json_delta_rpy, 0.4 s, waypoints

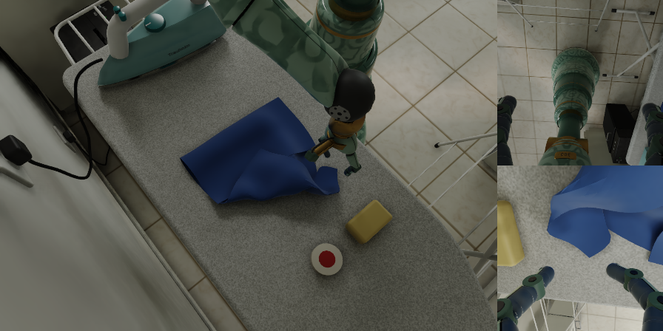R 303 -386 941, 21 0 -98, -98 0 -21, 36, tips 0 -23 97, 0 23 97. L 357 -25 1234, 0 0 -100, 0 -100 0, 83, tips 0 50 96, 0 -49 97. Camera 383 -651 1533, -27 23 -94, 63 77 1

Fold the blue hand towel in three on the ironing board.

{"right": {"position": {"x": 2.5, "y": 1.5, "z": 0.0}, "rotation": {"roll": 0.0, "pitch": -0.4, "yaw": 0.4}, "grip": 0.44, "thumb": {"thumb_x": 0.0, "thumb_y": -0.2, "thumb_z": -0.8}, "index": {"index_x": 0.0, "index_y": 0.4, "index_z": -0.2}}, "left": {"position": {"x": -0.1, "y": -0.1, "z": 0.0}, "rotation": {"roll": 0.1, "pitch": 0.0, "yaw": 0.0}}}
